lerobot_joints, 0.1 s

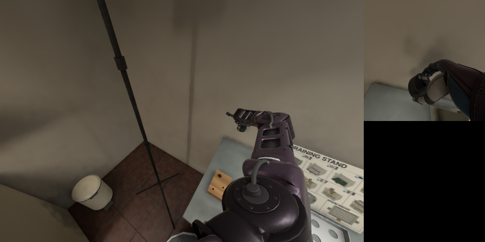R joints 53 77 -92 48 -124 45 -85, 324 -730 233, -1 -12 -99, -5 -99 12, 47, tips 13 10 105, 20 69 105, 5 70 105, -8 36 47, -18 35 42. Torso joints 933. Base. Head -38 42. Camera 118 -58 810, 58 -46 -67, -62 -79 0
{"j1.pos": 53.3, "j2.pos": 76.7, "j3.pos": -92.2, "j4.pos": 47.8, "j5.pos": -124.5, "j6.pos": 45.3, "j7.pos": -85.5, "grip.pos": 59, "thumb_x.pos": 13.1, "thumb_y.pos": 9.8, "thumb_z.pos": 104.6, "index_x.pos": 20.2, "index_y.pos": 69.3, "index_z.pos": 105.3, "middle_x.pos": 5.4, "middle_y.pos": 70.4, "middle_z.pos": 105.4, "ring_x.pos": -8.1, "ring_y.pos": 35.7, "ring_z.pos": 47.1, "little_x.pos": -18.2, "little_y.pos": 35.3, "little_z.pos": 42.4, "t1.pos": 932.7, "forward.pos": 0.0, "left.pos": 0.0, "turn_left.pos": 0.0, "pan.pos": -38.1, "tilt.pos": 42.0}

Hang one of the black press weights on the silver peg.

{"j1.pos": 56.7, "j2.pos": 85.4, "j3.pos": -90.6, "j4.pos": 61.4, "j5.pos": -128.3, "j6.pos": 51.5, "j7.pos": -83.5, "grip.pos": 41, "thumb_x.pos": 15.2, "thumb_y.pos": 43.5, "thumb_z.pos": 94.5, "index_x.pos": 18.2, "index_y.pos": 52.8, "index_z.pos": 102.8, "middle_x.pos": 5.3, "middle_y.pos": 54.3, "middle_z.pos": 101.2, "ring_x.pos": -8.1, "ring_y.pos": 35.8, "ring_z.pos": 47.0, "little_x.pos": -17.9, "little_y.pos": 35.4, "little_z.pos": 42.3, "t1.pos": 932.9, "forward.pos": -0.1, "left.pos": 0.1, "turn_left.pos": 0.0, "pan.pos": -38.0, "tilt.pos": 42.0}
